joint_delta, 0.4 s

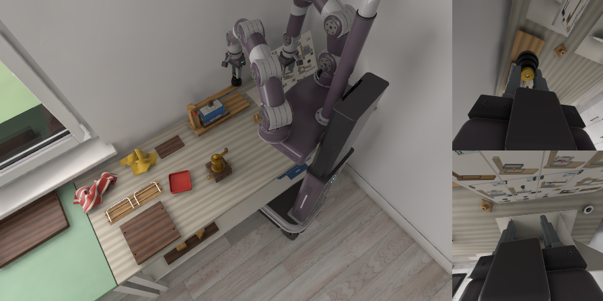R joints 8 9 41 122 1 8 -1, 302 -222 231, 0 0 -100, -13 -99 0, 52. L joints -28 41 22 73 -1 44 -64, 482 -30 250, 0 1 -100, -100 3 0, 29. Torso joints 843. Base. Camera -304 738 1345, 39 -32 -86, -71 -70 -7

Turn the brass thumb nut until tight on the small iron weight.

R501500500500501500498500 L500498501502497499031494 B500500500
